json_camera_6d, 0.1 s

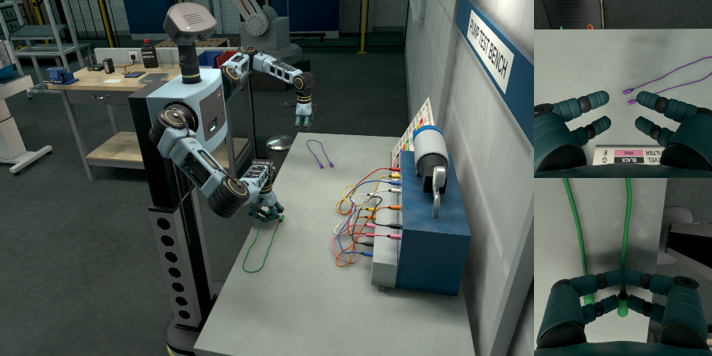R -2 159 1544, 6 87 49, -95 -9 28, 0, tips 19 -5 108, 19 6 108, -19 12 107, -19 -12 107. L 164 -205 1800, 6 86 50, 27 -49 83, 29, tips 19 22 109, 19 -23 109, -19 -23 109, -19 23 109. Base. Camera 917, -6 -86 -50
{"right": {"position": [-0.002, 0.159, 1.544], "rotation": [-0.291, 0.488, -0.823, -0.955, -0.093, 0.283], "gripper": 0.000, "thumb": [0.019, -0.005, 0.108], "index": [0.019, 0.006, 0.108], "middle": [-0.019, 0.012, 0.107], "ring": [-0.019, -0.012, 0.107]}, "left": {"position": [0.164, -0.205, 1.800], "rotation": [-0.961, -0.086, 0.264, 0.271, -0.494, 0.826], "gripper": 0.029, "thumb": [0.019, 0.022, 0.109], "index": [0.019, -0.023, 0.109], "middle": [-0.019, -0.023, 0.109], "ring": [-0.019, 0.023, 0.109]}, "base": [0.000, 0.000, 0.000]}

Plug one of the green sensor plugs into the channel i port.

{"right": {"position": [0.002, 0.113, 1.496], "rotation": [-0.291, 0.486, -0.824, -0.955, -0.094, 0.282], "gripper": 0.000, "thumb": [0.019, 0.008, 0.096], "index": [0.019, -0.012, 0.090], "middle": [-0.019, -0.007, 0.090], "ring": [-0.019, 0.007, 0.090]}, "left": {"position": [0.164, -0.205, 1.800], "rotation": [-0.961, -0.086, 0.264, 0.271, -0.495, 0.826], "gripper": 0.030, "thumb": [0.019, 0.022, 0.109], "index": [0.019, -0.023, 0.109], "middle": [-0.019, -0.024, 0.110], "ring": [-0.019, 0.023, 0.109]}, "base": [0.000, 0.000, 0.000]}
